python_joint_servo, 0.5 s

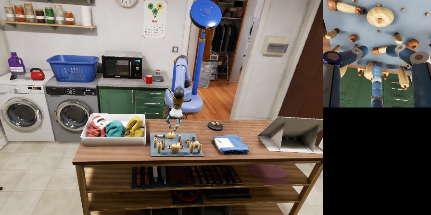R joints 29 39 13 87 -12 49 -77, 573 -197 129, 10 -6 -99, 43 90 -1, 36, tips 0 -26 146, 22 13 147, -22 12 146. Torso joints 593. Base. Camera 1718 -512 860, -88 17 -44, 15 99 7
arm.servo_j([0.509, 0.675, 0.222, 1.522, -0.215, 0.857, -1.336])
arm.gripper.move(0.036)
arm.move_thumb(0.000, -0.026, 0.146)
arm.move_index(0.022, 0.013, 0.147)
arm.move_middle(-0.022, 0.012, 0.146)
torso.move(0.593)
base.move(0.000, 0.000, 0.000)

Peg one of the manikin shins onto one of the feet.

arm.servo_j([0.566, 0.905, 0.155, 1.047, -0.151, 1.049, -1.239])
